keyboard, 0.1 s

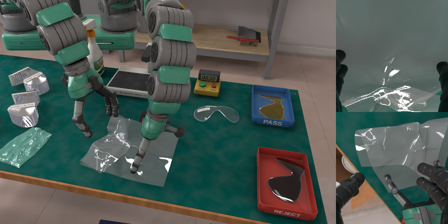R -173 496 614, 25 96 -9, 50 -5 86, 76, tips 0 -49 146, 12 44 146, -12 44 147. L -64 604 621, -29 95 11, -29 3 -96, 126, tips 0 75 145, 12 -74 146, -12 -74 146. Camera 621, 0 60 80, 100 -1 0

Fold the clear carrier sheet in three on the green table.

R> f14 thumb 0 3 0
